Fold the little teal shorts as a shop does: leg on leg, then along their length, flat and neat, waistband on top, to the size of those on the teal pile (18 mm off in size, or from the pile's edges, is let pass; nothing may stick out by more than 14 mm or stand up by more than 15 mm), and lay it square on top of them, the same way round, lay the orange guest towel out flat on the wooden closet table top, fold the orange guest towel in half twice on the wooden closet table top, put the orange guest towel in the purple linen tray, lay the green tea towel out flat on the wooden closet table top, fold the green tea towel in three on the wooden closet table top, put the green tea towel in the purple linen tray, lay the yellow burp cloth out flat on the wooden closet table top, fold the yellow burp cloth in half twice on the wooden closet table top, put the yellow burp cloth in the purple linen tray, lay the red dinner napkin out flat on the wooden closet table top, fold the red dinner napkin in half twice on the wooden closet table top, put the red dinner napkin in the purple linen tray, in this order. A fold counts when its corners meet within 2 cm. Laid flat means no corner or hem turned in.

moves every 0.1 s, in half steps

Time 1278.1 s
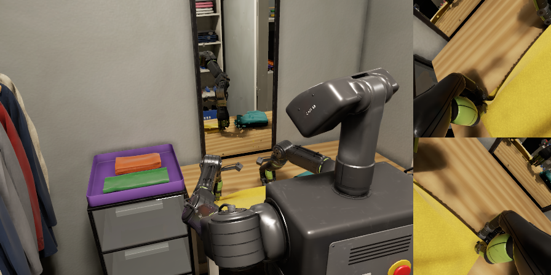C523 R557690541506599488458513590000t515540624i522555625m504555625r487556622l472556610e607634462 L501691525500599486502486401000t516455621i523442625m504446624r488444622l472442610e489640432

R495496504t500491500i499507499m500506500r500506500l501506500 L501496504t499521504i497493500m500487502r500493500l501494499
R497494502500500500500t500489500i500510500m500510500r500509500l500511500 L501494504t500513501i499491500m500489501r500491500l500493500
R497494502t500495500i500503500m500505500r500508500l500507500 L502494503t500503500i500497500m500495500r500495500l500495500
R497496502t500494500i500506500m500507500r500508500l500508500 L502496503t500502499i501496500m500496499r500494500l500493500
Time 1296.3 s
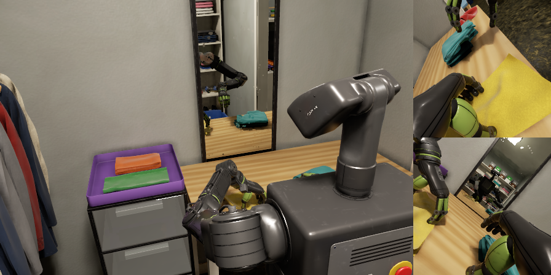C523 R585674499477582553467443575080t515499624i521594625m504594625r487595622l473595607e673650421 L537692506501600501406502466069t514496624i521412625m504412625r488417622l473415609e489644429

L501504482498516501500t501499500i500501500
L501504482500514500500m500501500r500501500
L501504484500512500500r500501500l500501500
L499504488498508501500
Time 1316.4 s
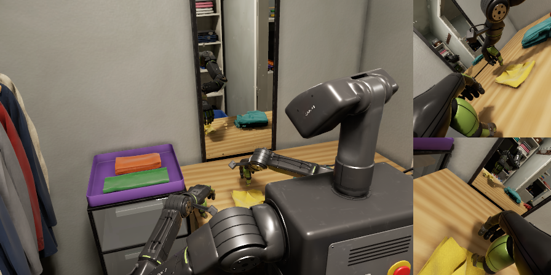C523 R532676536496598521482479596035t515522624i521572625m504572625r487573621l473575609e604637460 L492672485519588543466547419060t515491625i521416625m504416625r488415622l473413610e451657376

R502464499e501480509
R502472499
hold
hold
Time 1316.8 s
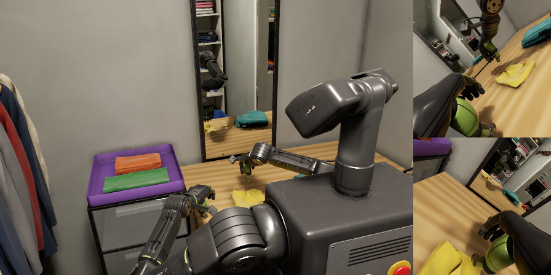C523 R532671536496598521482479596035t515522624i521572625m504572625r487573621l473575609e604634461 L492672485519588543466547419060t515491625i521416625m504416625r488415622l473413610e451657376

R503498498
hold
R506496498t500499500 L503498500r500502500l499502500
R516494495502496499500 L510498507498504504500t500495500i500503500m500502500
R532490494503492500500i500501500m500501500r500501500l500501500 L522498516498506507500t500496500i500505500m500505500r500504500l500503500
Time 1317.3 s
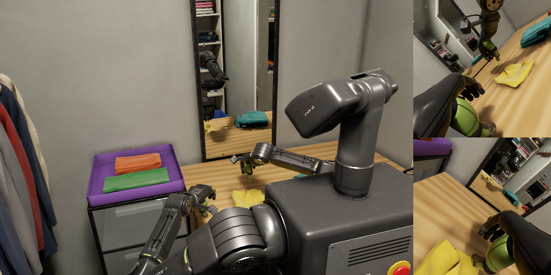C523 R534671535496598521480478595036t515521624i521572625m504572625r487573621l473575609e606635461 L493672487518589542463546419057t515489625i521418625m504416625r488417622l472415610e451657377

R554486493504488502500 L534498530494508509500m500505500r500504500l500503500
R567484490505484504500t500499500m500501500r500501500 L543500535492510513500t500497500m500501500r500506500l500506500
R572484487507480502500r500501500 L546500539493512515500t501484498i500508499m500504499r500506500l500506500
R568484485507480502500t500499500i500501500m500501500r500501500l500501500 L544502537492512513500t500491500i500505500m500505500r500505500l500503500
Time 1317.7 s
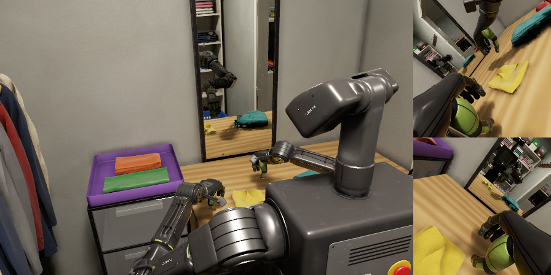C523 R548668534491596525468474591038t514521624i521573625m504573625r487574621l473576609e623637460 L502673494513592536453538420041t516479624i521425625m504421625r488423622l473422610e455657389

R564488483507482502500 L542504537492512513500t499496500i500505500r500505500l500503500
R561492482507482502500t501499500r500501500e581494483 L540506535492512513500t499499500i500504500m500504500r500505500l500503500
R563496481504482502500 L539506533494510512500i500504500m500505500r499505500
R563494481504482502500 L541506532495506511500t500497500i500504500m500505500r499504500l500503500
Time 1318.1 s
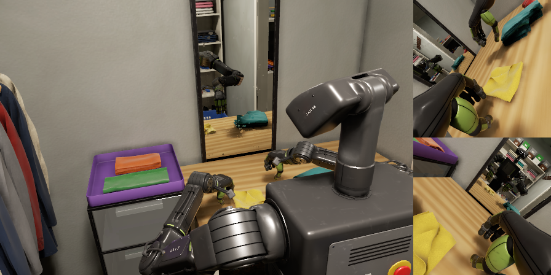C523 R561666530486595528457469585039t515520624i521574625m504574625r487575621l473576609e641637457 L510675502507595530444528422033t515476624i521430625m504428625r487429622l473425610e462655402

R567496476505482504500 L545508534498504511500i500503500m500505500l500503500
R572498472505484504500 L548510535500502510500t500495499i500503500m500501500r500502500l500505500
R572498470504484505500 L548512535501502509500t501484496i500508498m500504499
R566498469502484503500 L546514533500502507500t500498500i500501500m500501500r500502500l500504500
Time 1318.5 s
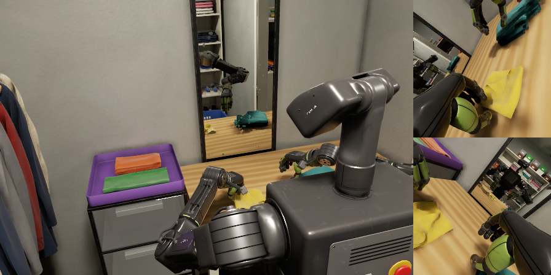C523 R576666525480593529448465578039t515520624i521574625m504574625r487575621l473576609e658634449 L520678510500596529441524423017t516466622i521436624m504432625r487432622l473430610e470654412

R562498470504484502500 L544516533500500507500t501494499i500503500m500503500
R556498471505484504500 L538516529501500509500t500505502i500497501m500500501r500502500
R547500476504484505500 L531516522501502509500t500497500i500502500m500502500
R535500480502484503500 L525516517500502507500t499503501i501500500m500501500l500501500
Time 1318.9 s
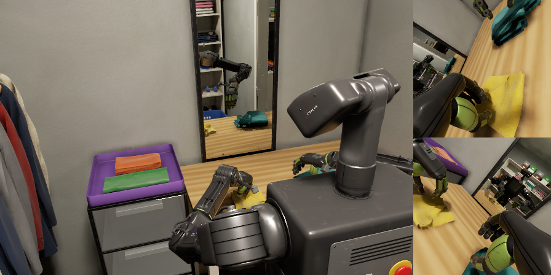C523 R587666519474592529440461570039t515520624i521574625m504574625r487575621l473576609e671629440 L528682516495596529438520424018t516467624i521435625m504433625r487434622l473431610e479653419

R519498486504488502500 L514516509502500506500t499504501m500502500
R509496491503492500500 L505516504502500503500i500499501
L499520498
R499496498500498500500 L500520497t500501500
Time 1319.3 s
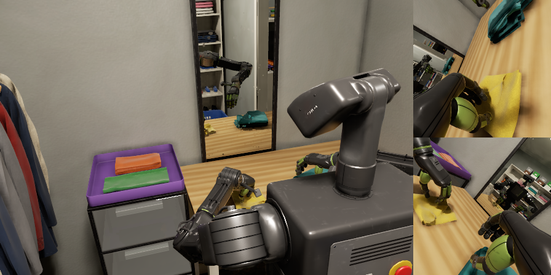C523 R589666518472591530437459566039t515520624i521574625m504574625r487575621l473576609e674626438 L529686517493595529438519424022t515471625i521435626m504435625r487434622l473432610e482654420

L500520497
L499518498
L498516497
L498512497t500502500i500499500m500499500r500499500l500499500
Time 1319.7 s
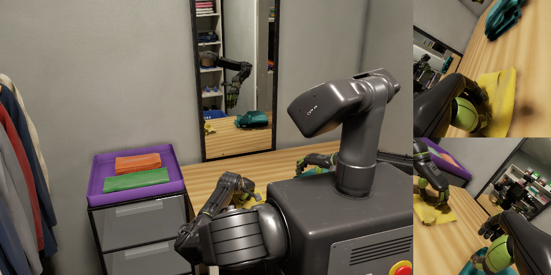C523 R589666518472591529437459566039t515520624i521574625m504574625r487575621l473576609e674626438 L529690517493595530438519424022t515472624i521435626m504435625r487434622l473432610e483655419

L499506498498500501500
L500502500498502501500t500505500i500496500m500495500r500496500l500496500
L500500500497502502500m500496500
R499498498 L500498500497502502500t501507500i500495500m500495500r500495500l500495500
